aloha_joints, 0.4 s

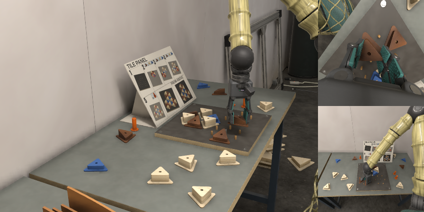R joints 147 32 14 138 -73 -36 -4, 497 -241 94, 0 1 -100, 93 -38 0, 45. Torso joints 662. Base. Camera 1254 821 625, -35 -87 -35, -92 38 -3
[2.573, 0.567, 0.249, 2.408, -1.271, -0.632, -0.064, 0.40, 0.662, 0.000, 0.000, 0.000]

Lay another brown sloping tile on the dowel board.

[2.546, 0.557, 0.197, 2.428, -1.362, -0.574, -0.037, 0.31, 0.662, 0.000, 0.000, 0.000]
